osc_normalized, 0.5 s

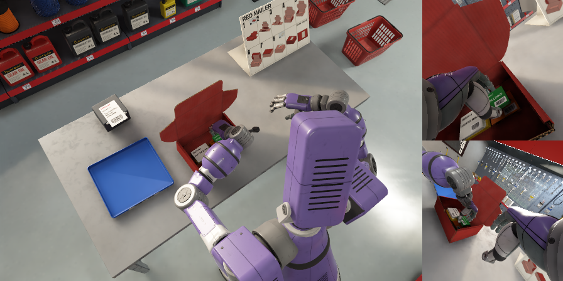R 401 -303 211, 28 20 -94, 76 56 34, 58, tips 15 11 125, 21 83 125, 4 83 125, -13 84 122. L 501 -102 66, 3 0 -100, -100 -2 -3, 40, tips 15 -18 124, 21 -73 126, 4 -73 125, -12 -72 121. Base. Camera 89 331 1235, 32 -29 -90, -58 -81 6

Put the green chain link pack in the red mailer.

[0.000, 0.000, 0.000, 0.000, 0.000, 0.000, -0.20, 0.000, 0.000, 0.000, 0.000, 0.000, 0.000, 0.000, 0.000, 0.000, 0.000, 0.000, 0.000, 0.001, -0.001, -0.076, 0.000, 0.000, 0.000, 0.48, 0.000, 0.000, 0.000, 0.000, 0.000, 0.000, 0.000, 0.000, 0.000, 0.000, 0.000, 0.000, 0.000, 0.000, 0.000]
